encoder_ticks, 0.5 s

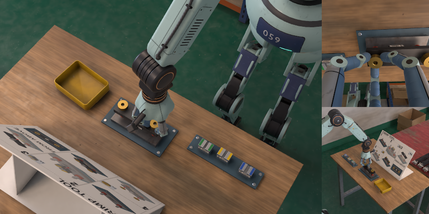R joints 15 43 92 4 38 105, 508 -144 74, 0 0 -100, -54 -84 0, 21, tips 0 -18 145, 16 10 145, -17 8 145. Torso joints 280. Base. Camera 996 180 1191, -42 -26 -87, -54 84 1
2221,2535,3100,2089,2475,3243,21,0,-18,145,16,10,145,-17,8,145,280,0,0,2048

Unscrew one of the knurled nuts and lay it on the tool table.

2220,2537,3097,2081,2474,3161,7,0,-1,136,-6,-4,132,7,-3,131,280,0,0,2048
